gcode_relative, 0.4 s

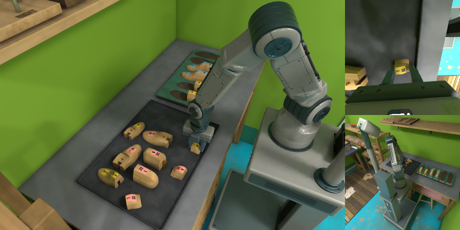R 379 150 23, 0 0 -100, -100 -5 0, 38. Base. Camera 202 727 802, 31 -63 -71, -90 -44 0

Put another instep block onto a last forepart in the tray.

G91 G1 X38.1 Y7.1 Z38.1 A0.0 B0.0 C11.3 S35.5
